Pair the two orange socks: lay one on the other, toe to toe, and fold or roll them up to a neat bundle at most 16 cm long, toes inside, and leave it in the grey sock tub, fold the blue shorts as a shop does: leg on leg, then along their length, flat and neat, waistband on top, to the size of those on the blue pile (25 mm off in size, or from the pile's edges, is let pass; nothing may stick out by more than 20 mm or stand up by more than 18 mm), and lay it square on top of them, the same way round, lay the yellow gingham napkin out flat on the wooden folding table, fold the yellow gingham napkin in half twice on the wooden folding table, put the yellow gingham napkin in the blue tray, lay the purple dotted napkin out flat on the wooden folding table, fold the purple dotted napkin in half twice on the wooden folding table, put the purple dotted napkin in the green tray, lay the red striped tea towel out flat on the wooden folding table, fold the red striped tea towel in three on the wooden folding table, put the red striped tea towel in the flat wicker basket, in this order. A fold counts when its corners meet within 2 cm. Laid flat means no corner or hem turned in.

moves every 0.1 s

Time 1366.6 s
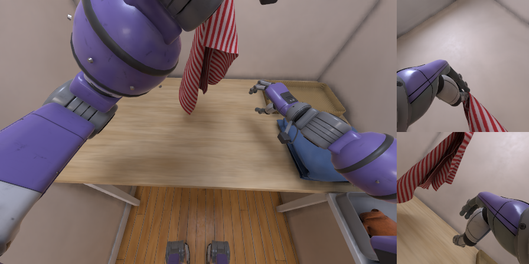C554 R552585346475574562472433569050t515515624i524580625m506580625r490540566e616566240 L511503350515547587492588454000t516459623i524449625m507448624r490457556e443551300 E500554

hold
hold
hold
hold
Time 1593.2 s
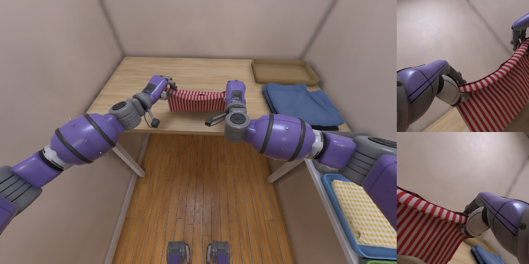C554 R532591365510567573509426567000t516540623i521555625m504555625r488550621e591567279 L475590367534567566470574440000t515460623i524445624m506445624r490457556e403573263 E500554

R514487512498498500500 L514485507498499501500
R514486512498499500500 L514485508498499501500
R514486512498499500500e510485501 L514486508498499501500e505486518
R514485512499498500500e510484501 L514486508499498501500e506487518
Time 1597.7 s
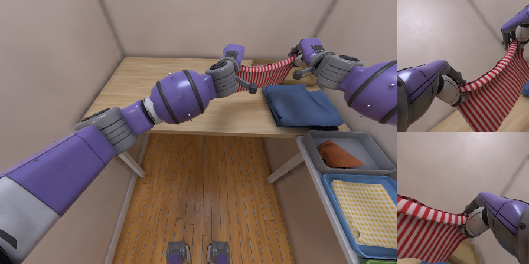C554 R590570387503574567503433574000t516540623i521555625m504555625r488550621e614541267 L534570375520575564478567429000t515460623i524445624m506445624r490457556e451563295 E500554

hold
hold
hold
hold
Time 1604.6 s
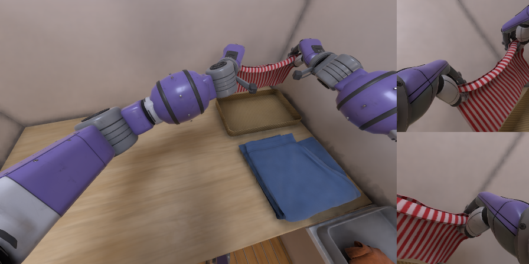C554 R590570387503574567504433574000t516540623i521555625m504555625r488550621e611555266 L534570375520575564477567429000t516460623i524445624m506445624r490457556e451563295 E500554

R502506502 L502505502
R503509503499499500500 L503509503499500500500
R504511504 L504510504499499501500
R504512505499499500500 L504511504499499501500
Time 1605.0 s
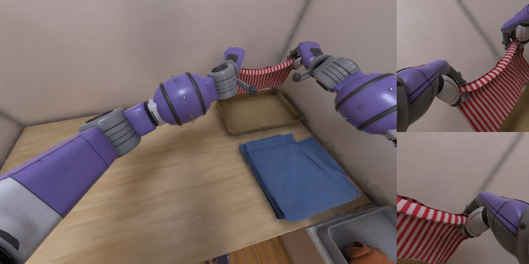C554 R592574389503575566503434575000t516540623i521555625m504555625r488550621e610556266 L535574376520575563478566428000t516460623i524445624m506445624r490457556e453564295 E500554

R504513505 L504511504
R505512505498500500500 L504512504499500500500
R505513504 L504512504499499500500
R503512504499499501500 L503512504
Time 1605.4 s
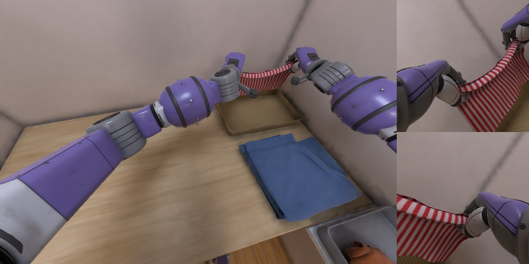C554 R594579391502576565503435576000t516540623i521555625m504555625r488550621e609557268 L537579378519576562478565427000t516460623i524445624m506445624r490457556e456565294 E500554

R502514503 L502513503499500500500
R501513502499500500500 L501512502
R500514502 L500512502499500501500
R500514503 L499513503
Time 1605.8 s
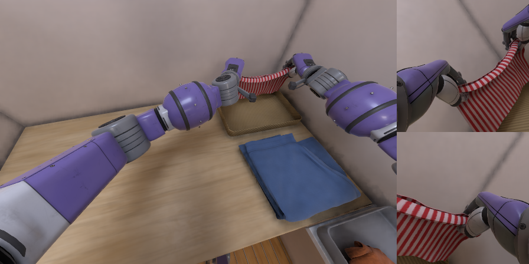C554 R594585392501577564502436577000t516540623i521555625m504555625r488550621e607559269 L538584379518577561478564426000t516460623i524445624m506445624r490457556e458567293 E500554

R499513503499500500500 L499512504e502500500
R499512505 L499511505
R498510507 L498510507
R498509507 L499508506
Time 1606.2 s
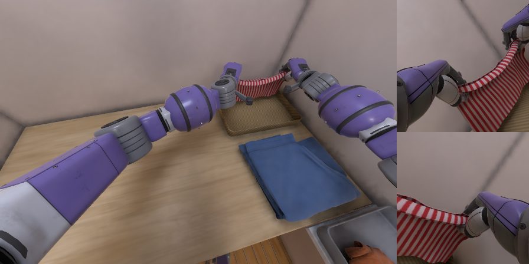C554 R593591394501578563502437578000t516540623i521555625m504555625r488550621e603561272 L537589382518577561477563426000t516460623i524445624m506445624r490457556e460567292 E500554

R499505506 L499505505
R500502503
hold
hold
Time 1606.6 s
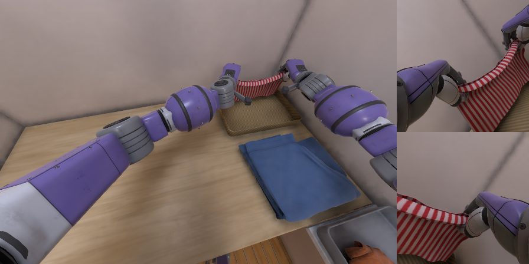C554 R593592396502578563502437578000t516540623i521555625m504555625r488550621e602561273 L537591383518577561478563426000t516460623i524445624m506445624r490457556e460567292 E500554

hold
hold
hold
hold
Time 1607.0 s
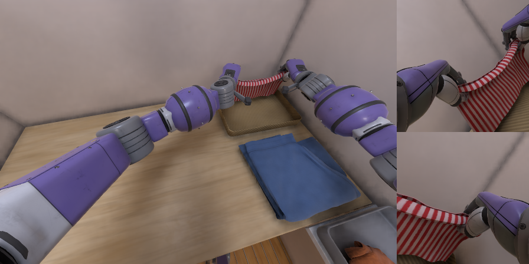C554 R593592396501578563502437578000t516540623i521555625m504555625r488550621e602561273 L537591383518577561478563426000t516460623i524445624m506445624r490457556e460567292 E500554

hold
hold
hold
hold
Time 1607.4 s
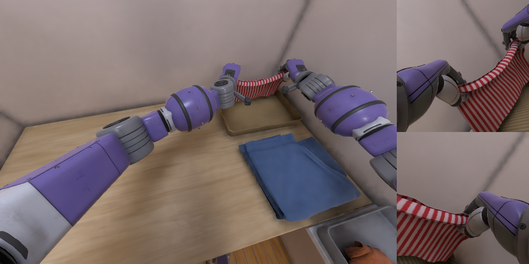C554 R593592396501578563502437578000t516540623i521555625m504555625r488550621e602561273 L537591383518577561478563426000t516460623i524445624m506445624r490457556e460567292 E500554

hold
hold
hold
R500502499 L500502499
R501505497 L500505498499500500500
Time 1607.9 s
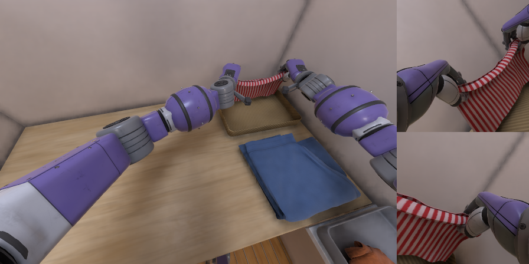C554 R593592395502578563502437578000t516540623i521555625m504555625r488550621e602562273 L537591383518577561478563426000t516460623i524445624m506445624r490457556e460567292 E500554

R501507495 L501507495
R502507494499500500500 L502507493
R502506493 L502507492499500500500
R502506491498500500500 L502506491498500501500
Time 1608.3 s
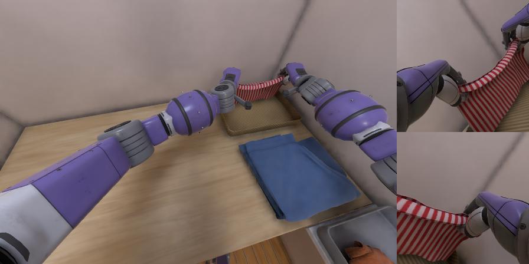C554 R594595393501578562502438578000t516540623i521555625m504555625r488550621e603563271 L538594380518578560478562425000t516460623i524445624m506445624r490457556e460569291 E500554

R502506491498500500500 L501506491498500501500
R502506491498500500500 L502506491
R501507492498500500500 L502507492498500500500
R502507492498500500500 L502507491498500501500
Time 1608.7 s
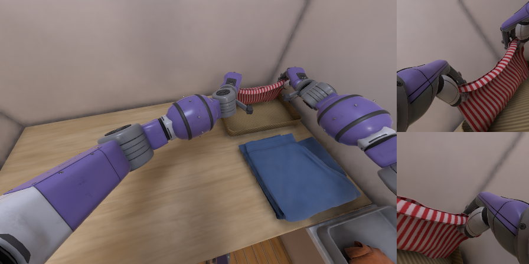C554 R594598389501580560502440580000t516540623i521555625m504555625r488550621e605563268 L538597376518580558477560424000t516460623i524445624m506445624r490457556e460571290 E500554

R502506492498500500500 L502507491498500501500
R502506492498500500500 L502507492498500501500
R502507492497500500500 L502507492498500501500
R502507493 L502507492498500500500e499501500
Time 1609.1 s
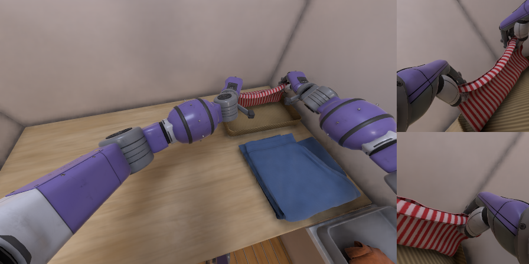C554 R595601385501582557502443582000t516540623i521555625m504555625r488550621e606563265 L539600373516582555476558422000t516460623i524445624m506445624r490457556e460573289 E500554

R502507493498500500500 L502507492497500500500
R502507492498500500500 L502507492
R502508492497500500500 L502507491498500501500
R501508493497500500500 L502508492498500501500
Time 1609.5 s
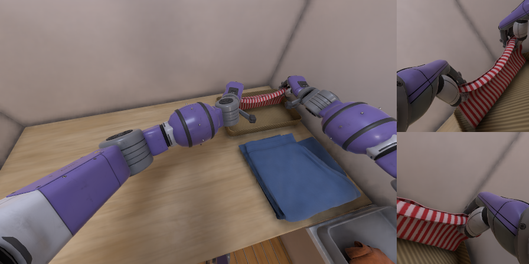C554 R596604382502584555502445584000t516540623i521555625m504555625r488550621e608563263 L540603369516583553476555420000t516460623i524445624m506445624r490457556e459574288 E500554

R501507494498500500500 L502508493497500501500
R502508493498500500500 L502508493
R502508493498500501500 L502508493498500501500
R501508493497500501500 L501509493498500501500
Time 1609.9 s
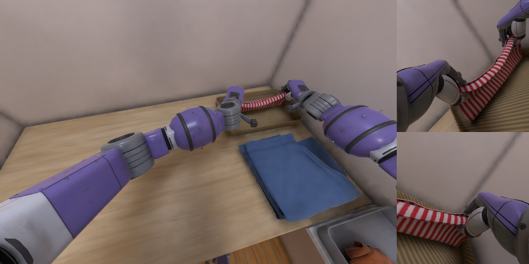C554 R597607379501585552503448585000t516540623i521555625m504555625r488550621e609563262 L541607366515585550475552418000t516460623i524445624m506445624r490457556e460575287 E500554

R501508494 L501509493498500501500
R501507495498500500500 L501508493498500501500
R501506495498500500500 L502507494498500501500
R501504496 L501505496498500500500
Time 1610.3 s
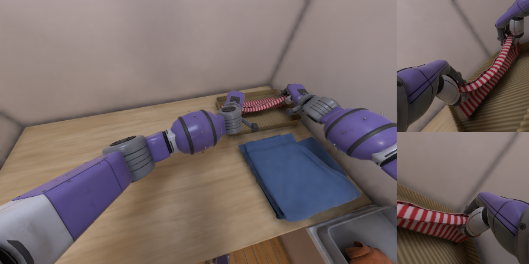C554 R597611377501587549503451587000t516540623i521555625m504555625r488550621e610563260 L541610363514587548475549417000t516460623i524445624m506445624r490457556e461577286 E500554

R501502498499500500500
hold
R500500500
hold
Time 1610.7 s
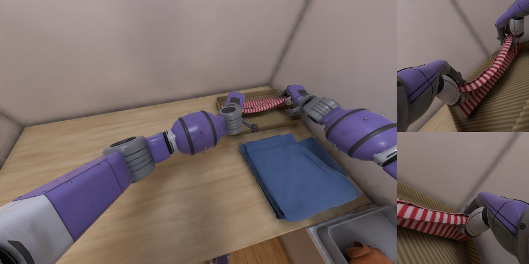C554 R597611376501587548503452587000t516540623i521555625m504555625r488550621e610563260 L542611362514587547475549416000t516460623i524445624m506445624r490457556e461577285 E500554

hold
R500497502501500500500 L500498502501500500500
R499494504 L499495504502500500500
R499491506502500500500 L498491506502500499500
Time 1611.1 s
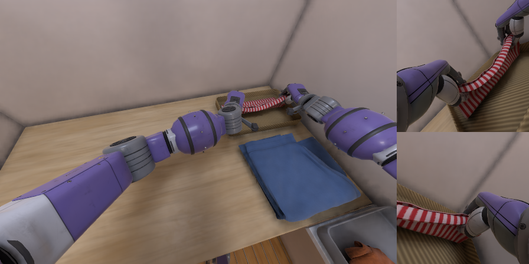C554 R597610377501587549503451587000t516540623i521555625m504555625r488550621e610563261 L541609363514587548475550417000t516460623i524445624m506445624r490457556e460577286 E500554

R498489508503500499500 L498488508503500499500
R498488509504500499500 L498487509503500499500
R498488509504500500500 L498488509503500499500e498493505
R498489509503500500500 L497489509503500499500
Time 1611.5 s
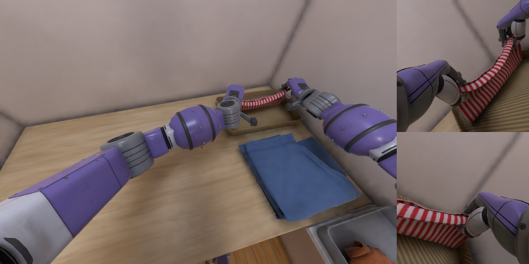C554 R596605381501584554503446584000t516540623i521555625m504555625r488550621e609563262 L540604367516584552476554419000t516460623i524445624m506445624r490457556e460575287 E500554

R498489509503500500500 L497489509503500499500
R498490509503500500500 L498489509503500499500
R499489510503500500500 L498488510503500499500
R498489511503500500500 L498488510503500499500
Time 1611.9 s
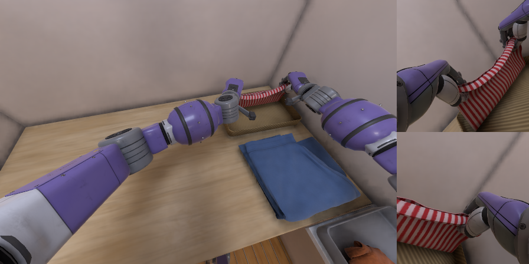C554 R595600385501582557502442582000t516540623i521555625m504555625r488550621e607563265 L539599372517582555477558422000t516460623i524445624m506445624r490457556e459573289 E500554

R497489510503500500500 L498489510503500500500
R497490511503500500500 L497490511502500500500
R497492512502500500500 L497491512502500499500
R497494513502500500500 L497493513502500499500
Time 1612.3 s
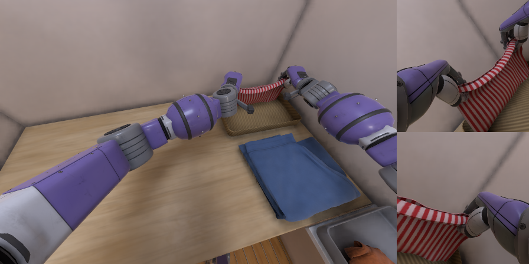C554 R594596390501580560502440580000t516540623i521555625m504555625r488550621e605563268 L538595377517580558477561424000t516460623i524445624m506445624r490457556e459571290 E500554

R497495514 L497495514
R497499513 L497498514501500500500
R498501512501500500500 L497501513
R498503509 L498503509
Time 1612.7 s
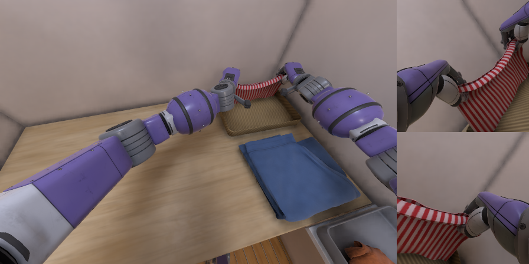C554 R593596396501579562502438579000t516540623i521555625m504555625r488550621e601562273 L537595382517579559477561424000t516460623i524445624m506445624r490457556e461569291 E500554

R499504506 L498503506
hold
R500501501 L500500501
hold
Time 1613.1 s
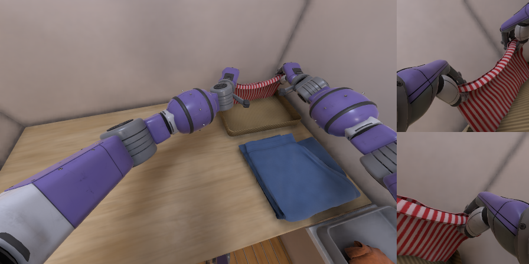C554 R593597397501579562502438579000t516540623i521555625m504555625r488550621e599563275 L537595383517579559477561424000t516460623i524445624m506445624r490457556e462568291 E500554

hold
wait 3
R500501499 L500502499
R501504498 L500504498
R501506496 L501507495e498502500
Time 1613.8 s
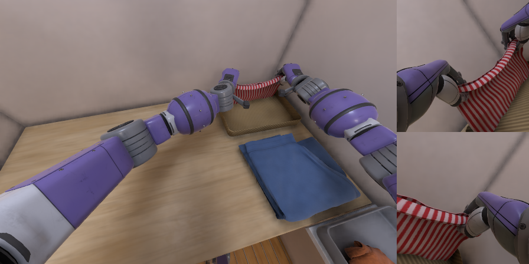C554 R593598396501579562502438579000t516540623i521555625m504555625r488550621e599563275 L537596383517579559477561424000t516460623i524445624m506445624r490457556e462569291 E500554

R501507494499500500500 L501508493
R502507493 L501508493499500500500
R502506492498500500500 L502507492498500500500
R502507491 L502507492498500501500
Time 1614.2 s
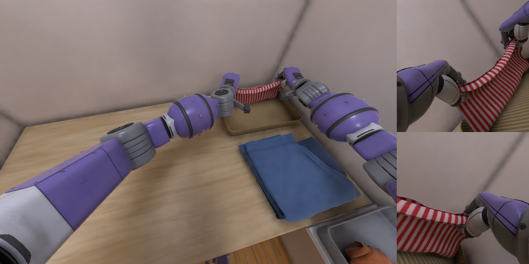C554 R594600393501580560502440580000t516540623i521555625m504555625r488550621e600564272 L538600379517580558477560423000t516460623i524445624m506445624r490457556e461570290 E500554

R502507491498500500500e507497494 L502507492498500501500
R502506492497500500500e507496495 L502506492498500501500
R502505492497500500500e506497495 L502507491497500501500
R501507492498500500500e505499494 L502507492
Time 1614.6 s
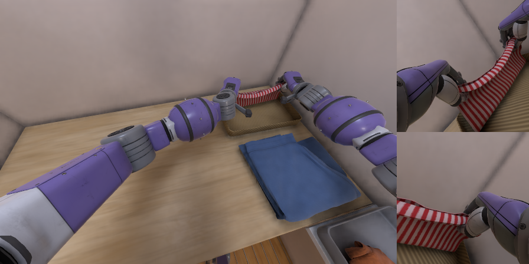C554 R594603389501582557502443582000t516540623i521555625m504555625r488550621e603564270 L538603376516582555476557421000t516460623i524445624m506445624r490457556e461572289 E500554

R502506491498500500500e505498494 L502506492498500501500
R502508491497500500500 L502507491497500501500
R502507492497500500500 L502507491
R502508492497500500500 L502508492497500501500
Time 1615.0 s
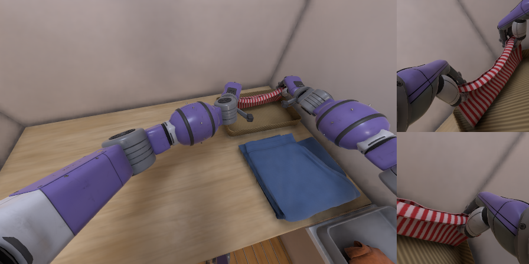C554 R595607386501584554502446584000t516540623i521555625m504555625r488550621e605563268 L539606372515584552476555420000t516460623i524445624m506445624r490457556e461573288 E500554

R502506493498500500500 L502507493
R502507493498500500500 L502507492498500500500
R502507493497500500500 L501508492497500500500
R502507492497500500500 L501507493497500501500
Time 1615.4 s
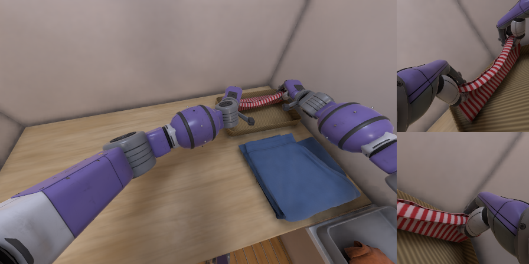C554 R596610383501586551502449586000t516540623i521555625m504555625r488550621e606563266 L540609369515586549476551418000t516460623i524445624m506445624r490457556e461575287 E500554

R502507492497500500500 L501507493497500501500
R501507493 L502507492498500501500
R502507493498500500500 L502508493498500501500
R502507493497500500500 L502508493498500501500
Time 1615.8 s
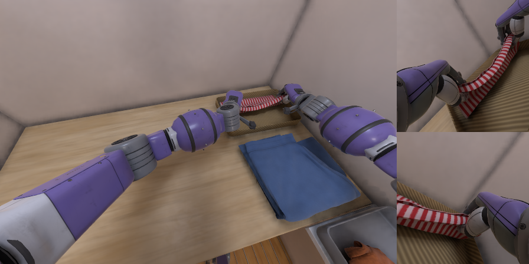C554 R597613379501588548502452588000t516540623i521555625m504555625r488550621e608563264 L541612366514588546475548416000t516460623i524445624m506445624r490457556e462576286 E500554

R502507493497500500500 L502507493497500501500
R502507494498500500500 L502507493e499499501
R502508493498500500500 L502508493498500501500e498498503
R501508493497500501500 L501508493498500501500e499498503
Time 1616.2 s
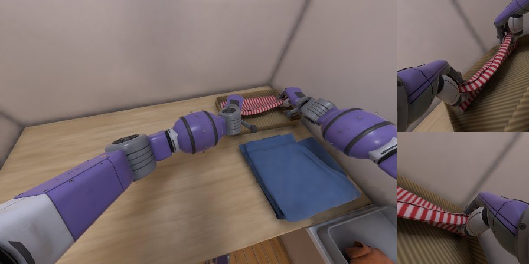C554 R597616376501589545503455589000t516540623i521555625m504555625r488550621e609562263 L542616362512589543474545414000t516460623i524445624m506445624r490457556e462576286 E500554

R501508493 L502508493497500501500e499498502
R502505495498500500500 L501506495e500498501
R501505496 L501506496498500500500
R501501499
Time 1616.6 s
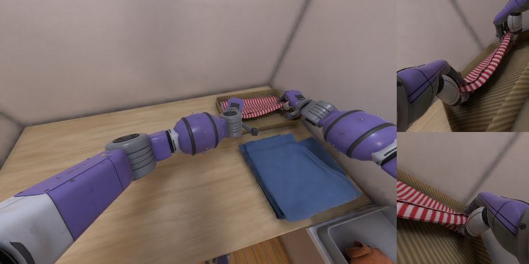C554 R598618374501591542503458590000t516540623i521555625m504555625r488550621e610562262 L542618360512591541474542413000t516460623i524445624m506445624r490457556e462575287 E500554

R500502499
hold
hold
R500500499 L500501499
R501501498 L500502497
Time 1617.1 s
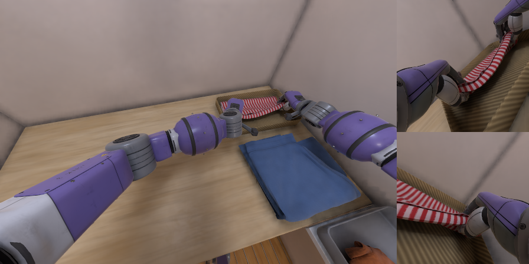C554 R598618374501591542503458591000t516540623i521555625m504555625r488550621e610562261 L542619360512591540474542413000t516460623i524445624m506445624r490457556e462575286 E500554

R501502497499500500500 L501502496
R501503496 L501503496499500501500
R501503495499500500500 L501503495
R501503495 L501503495
